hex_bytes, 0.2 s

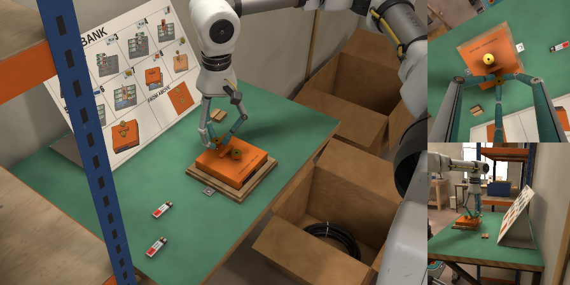R 3 665 759, 0 100 0, -100 0 3, 19, tips 0 -16 199, 14 8 198, -14 8 199. Camera 1582, 0 66 75, 100 1 0

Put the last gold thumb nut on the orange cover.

80180681B800800800F96800800800800800800800800800
